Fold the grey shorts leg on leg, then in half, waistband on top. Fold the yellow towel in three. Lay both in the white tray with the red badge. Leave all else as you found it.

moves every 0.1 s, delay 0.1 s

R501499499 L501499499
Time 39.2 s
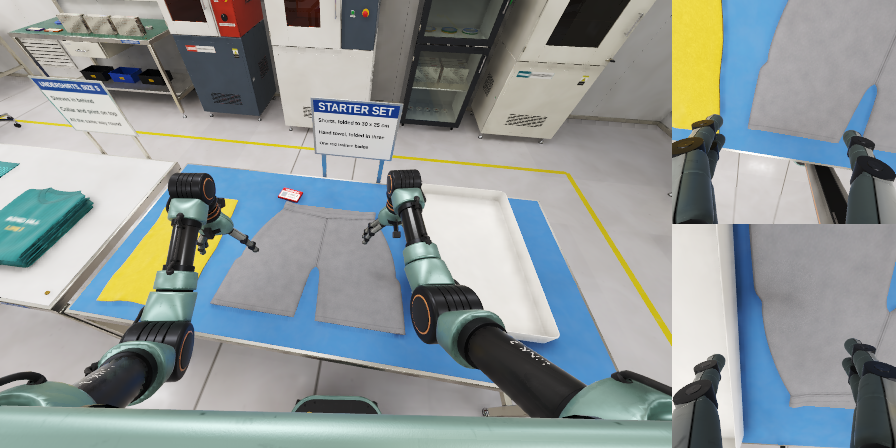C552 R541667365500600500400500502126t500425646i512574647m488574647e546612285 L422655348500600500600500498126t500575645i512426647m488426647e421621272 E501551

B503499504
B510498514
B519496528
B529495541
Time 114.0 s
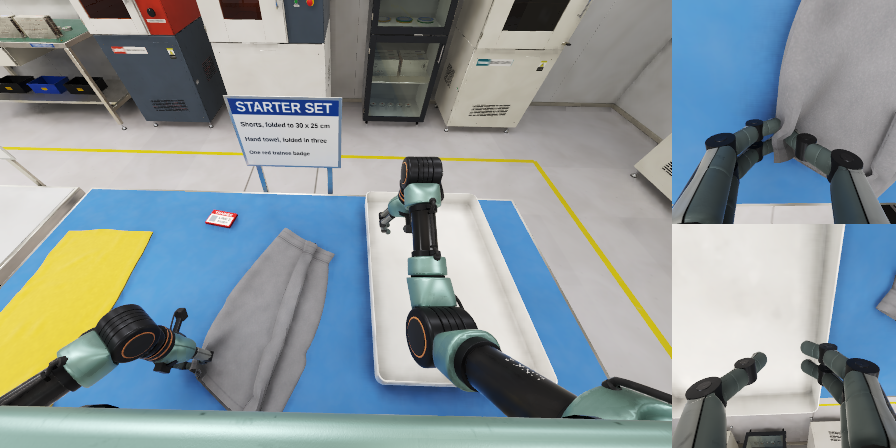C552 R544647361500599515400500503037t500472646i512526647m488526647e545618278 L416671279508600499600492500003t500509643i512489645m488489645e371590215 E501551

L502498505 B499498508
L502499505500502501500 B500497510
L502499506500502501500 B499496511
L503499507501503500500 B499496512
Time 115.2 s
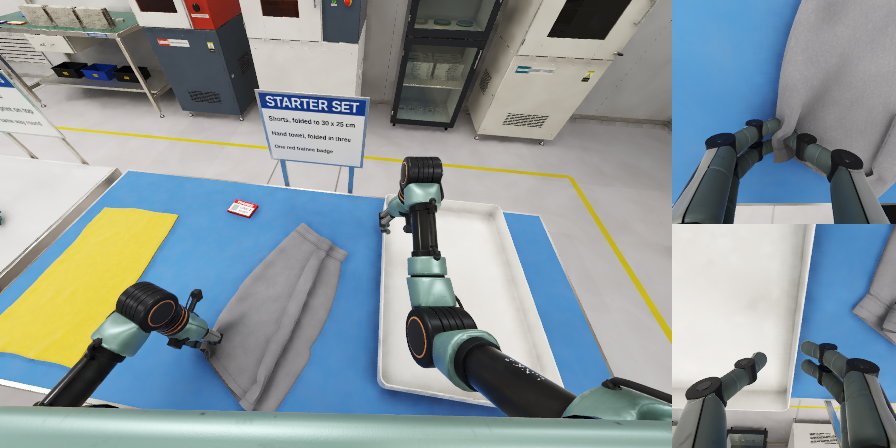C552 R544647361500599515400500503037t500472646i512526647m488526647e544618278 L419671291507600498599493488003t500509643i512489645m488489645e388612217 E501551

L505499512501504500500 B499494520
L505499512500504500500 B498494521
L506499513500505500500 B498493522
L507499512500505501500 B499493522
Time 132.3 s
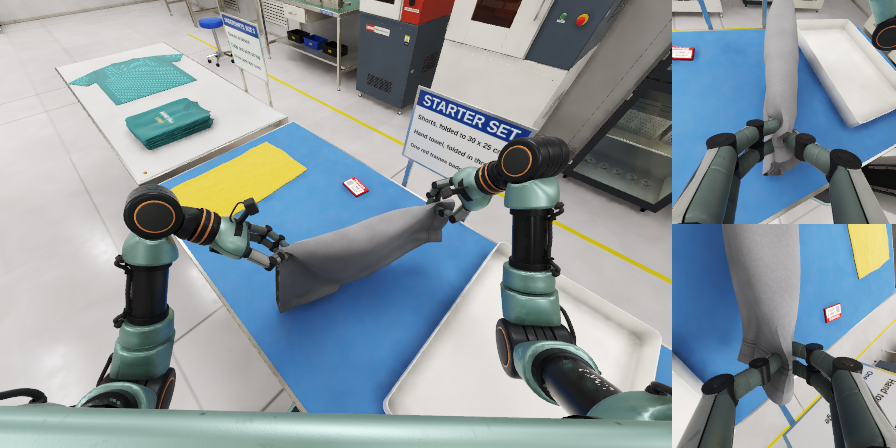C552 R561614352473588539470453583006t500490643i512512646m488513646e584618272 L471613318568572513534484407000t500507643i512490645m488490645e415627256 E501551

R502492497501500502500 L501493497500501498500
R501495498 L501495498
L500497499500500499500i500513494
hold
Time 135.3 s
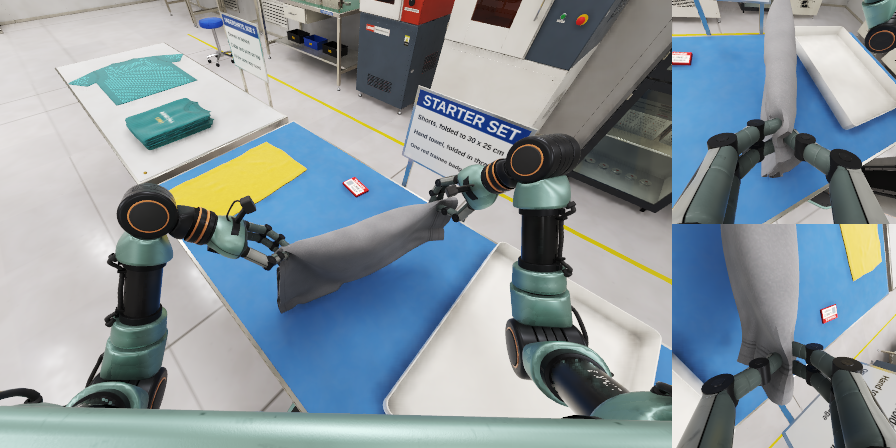C552 R562613352472587540471452583006t500490643i512512646m488513646e585617271 L471613317570571512533483407000t500507643i512491645m488491645e414626255 E501551

R498506500 L499506499501500502500
R498507501500500498500 L498507500501499502500
R497508502500500498500 L499507501501499502500
R496508502500500498500 L498508501501499502500
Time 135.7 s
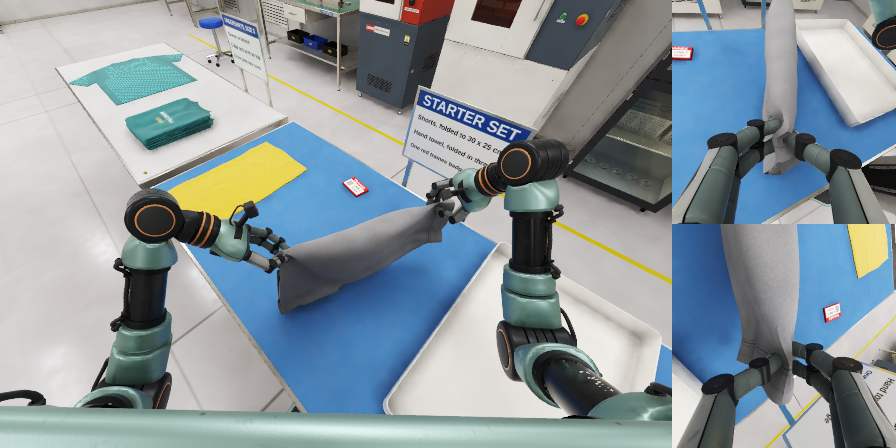C552 R561617353474588540469453583006t500490643i512512646m488513646e581619271 L471616318567573513534485407000t500507643i512491645m488491645e416628254 E501551

R496509503500500497500 L497509501501500503500
R496509504499500497500 L496510502501500504500
R495510505499500497500 L496511503502499504500
R493510507499500496500 L494511505502498505500
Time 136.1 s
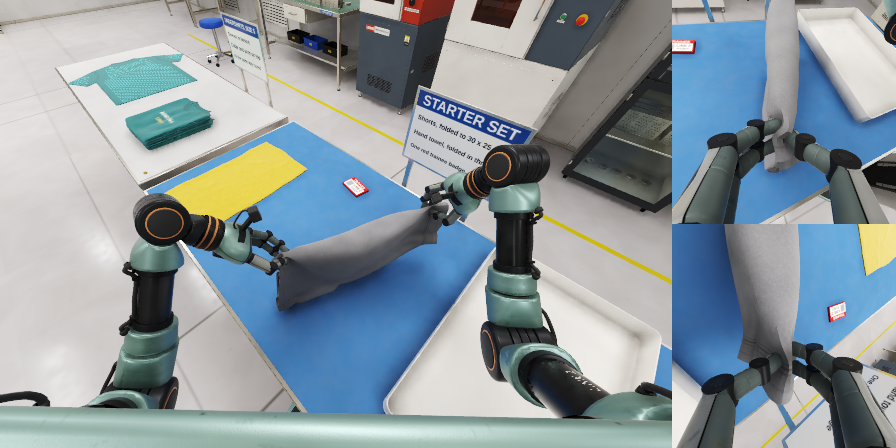C552 R559621355477589539468456584006t500490643i512512646m488513646e576620271 L470621319564575515535488407000t500507643i512491645m488491645e418628252 E501551

R492511508498500495500 L493511506502498505500
R490511510498500495500 L492512508502498506500
R489511512498500495500 L491513509502498506500
R489512513498499495500 L490513509502498507500
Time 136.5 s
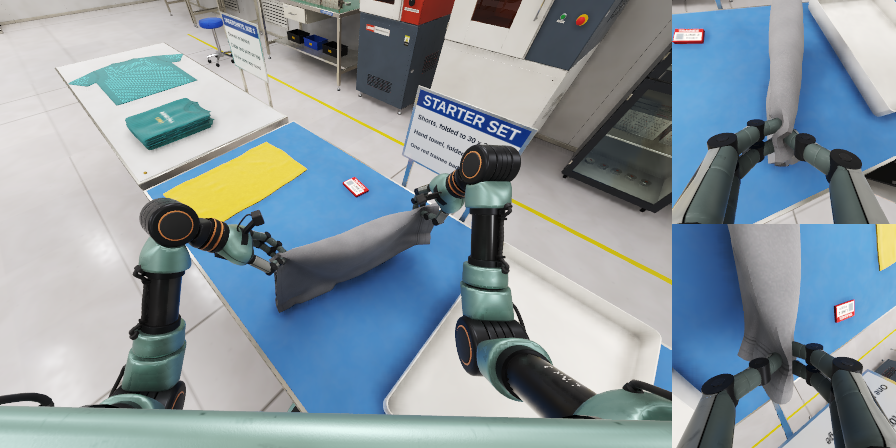C552 R555627360484592536464461585006t500490643i512512646m488512646e563620275 L466627323556580519539494408000t500507643i512491645m488490645e422630251 E501551

R488513513498499495500 L490513509502498507500
R488513513498500496500 L490514510502498507500
R489514512499500497500 L490515510501499506500
R490515512500499497500 L491515509500499506500
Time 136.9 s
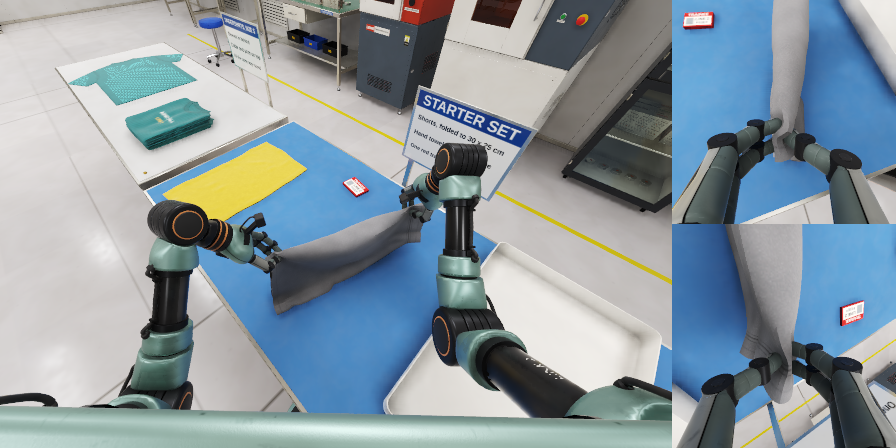C552 R550634366489594532461466586006t500489643i512512646m488512646e555619278 L461634328548585522541500409000t500507643i512491645m488490645e424630251 E501551

R490515512500499497500 L491515509499498506500
R490515512500500498500 L491515509499498506500
R490517512500500498500 L491516510499499507500
R490517512500500498500 L491516509499499507500
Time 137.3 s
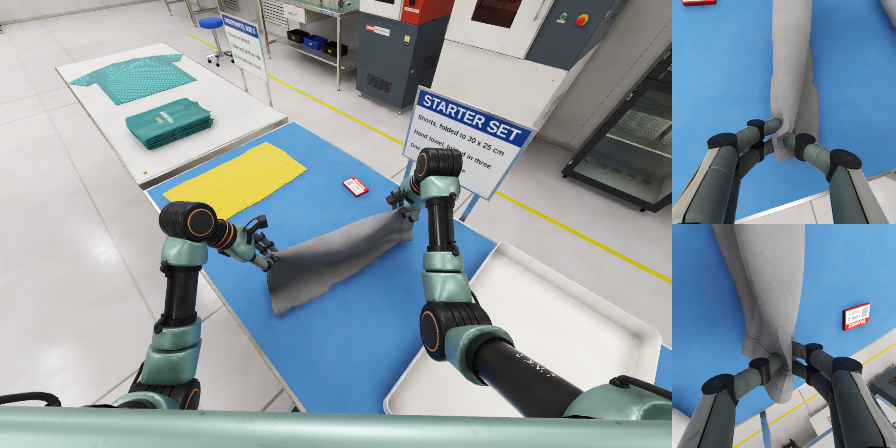C552 R546640371492595532460468586006t500489643i512512646m488512646e551617279 L458641332541589521543502410000t500507643i512491645m488491645e427630252 E501551

R490517512500499498500 L491517509498499506500
R490516512501499498500t500516492 L491516509498499506500
R489516512 L491516510498498506500
R489516512501500499500 L491516510497498506500
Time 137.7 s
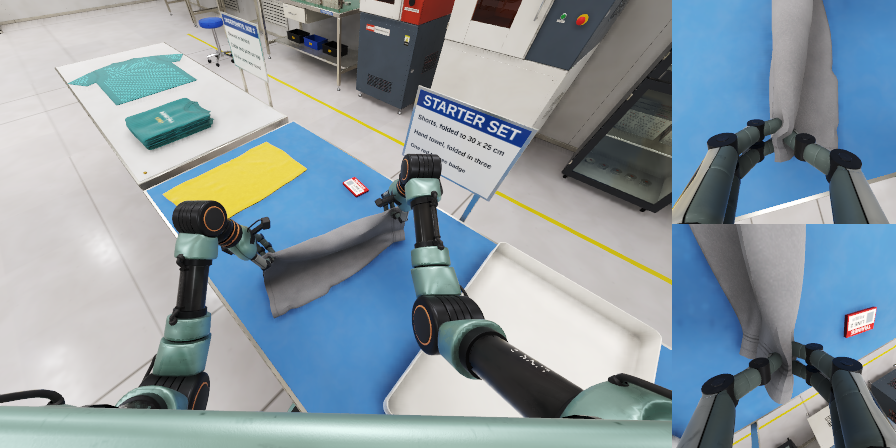C552 R541650378495595531458469585006t500489643i512512646m488512646e546614282 L453650337531593519545503411000t500507643i512491645m488491645e431630255 E501551

R489515513502499499500 L491516509497499506500
R489515512503499499500 L492516509497499506500
R489516512504499499500 L492516510496499506500
R489515512504498500500 L491516509496499506500
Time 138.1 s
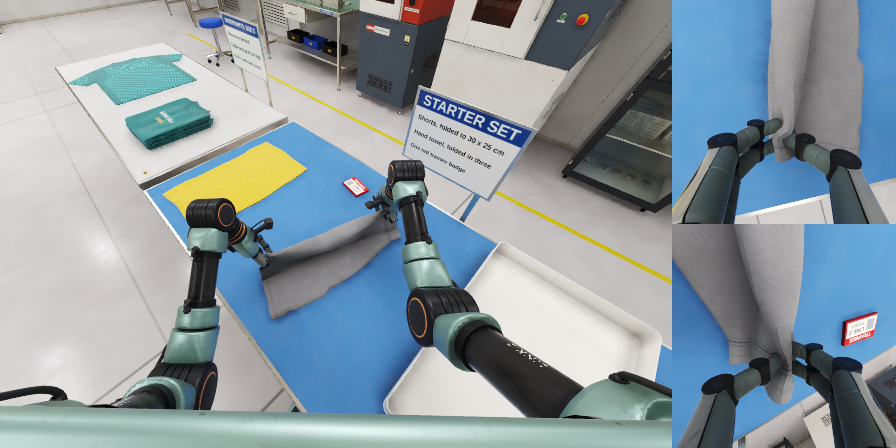C552 R536657384496594535456467584006t500490643i512512646m488512646e544612284 L449657342522597514546502411000t500507643i512491645m488491645e434629259 E501551

R489515512505498501500 L491515509496499506500
R490514511505498502500 L492514509496499506500
R490513511505498502500 L493513509496499506500
R491511511506498502500 L493512508497499505500
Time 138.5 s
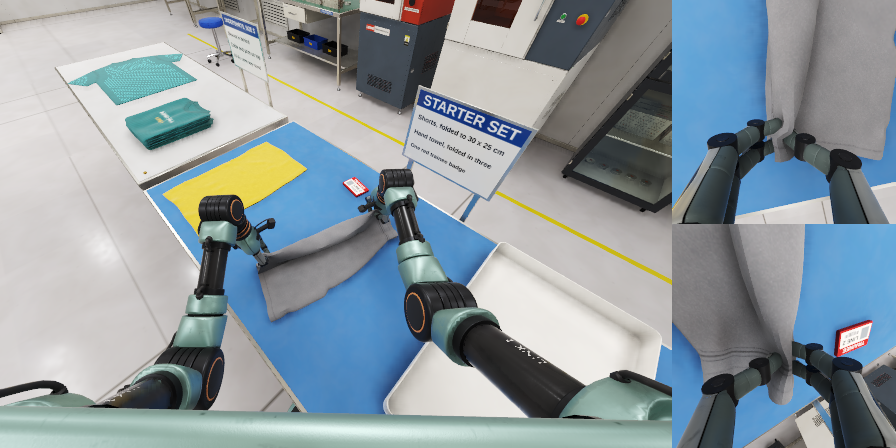C552 R531664390493591541455461580005t500490643i512512646m488512646e543610286 L445664346514599507547500412000t500507643i512491645m488491645e436627265 E501551

R491509509505498502500 L493510507497499504500
R491507509504499502500 L492508507498499504500
R492506509504499502500 L493507506499499504500
R493505507504499501500 L494506505499499503500
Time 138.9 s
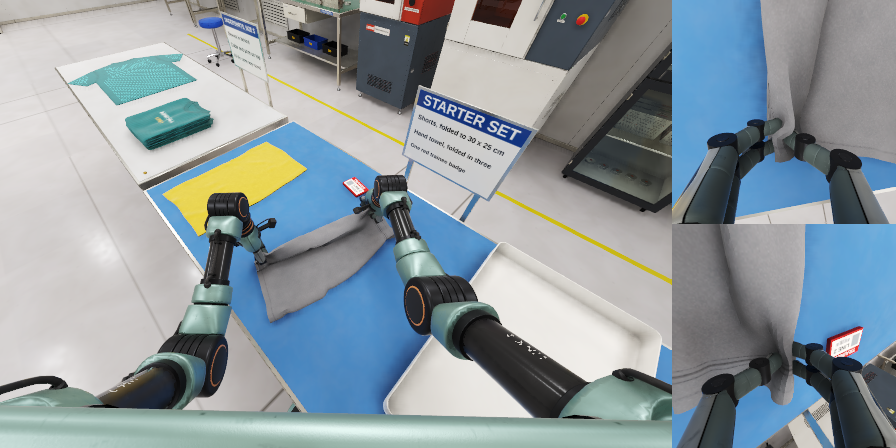C552 R528667394490588546454455577005t500490643i512512646m488513646e543608288 L442668349508600504548500412000t500507643i512491645m488491645e436626268 E501551

R494504506503499501500 L495505505499499502500
R494503506503499502500 L495505505499500502500
R495502506503499502500 L496504504499500502500
R495502505502499501500 L496503503499499502500
